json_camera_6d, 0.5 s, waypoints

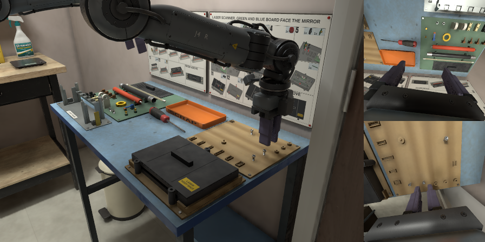R 219 43 686, 3 91 41, 79 -28 55, 18. L -158 -255 935, 20 85 50, -53 -34 78, 94. Base. Camera 385, -3 -91 -41
{"right": {"position": [0.219, 0.043, 0.686], "rotation": [-0.617, -0.307, 0.724, 0.786, -0.279, 0.551], "gripper": 0.018}, "left": {"position": [-0.158, -0.255, 0.935], "rotation": [-0.828, 0.414, -0.379, -0.526, -0.337, 0.781], "gripper": 0.094}, "base": [0.000, 0.000, 0.000]}

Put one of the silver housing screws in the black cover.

{"right": {"position": [0.220, 0.065, 0.696], "rotation": [-0.617, -0.307, 0.725, 0.786, -0.279, 0.551], "gripper": 0.021}, "left": {"position": [-0.158, -0.255, 0.935], "rotation": [-0.828, 0.413, -0.379, -0.526, -0.336, 0.782], "gripper": 0.094}, "base": [0.000, 0.000, 0.000]}
